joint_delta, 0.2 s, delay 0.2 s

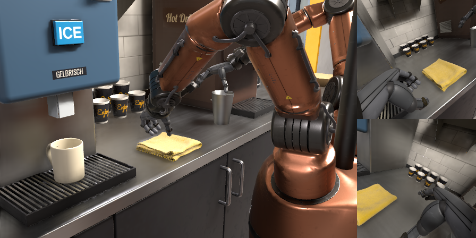R joints 53 22 55 116 -5 16 -9, 490 -145 180, -2 47 -88, 98 17 7, 81, tips 12 -21 98, 17 96 101, 3 99 99, -10 100 96. L joints 98 20 82 134 21 11 -43, 395 218 134, 2 -50 -86, -100 6 -6, 32, tips 12 -17 104, 17 -62 105, 3 -62 105, -10 -62 102. Torso joints 96. Camera -223 900 446, 61 -74 -29, -77 -64 1

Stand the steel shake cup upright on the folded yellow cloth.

R779517692581601404458500t500500500i500503497m500500500r500500500 L500500500500500499500499t500500500m500500500r500500500
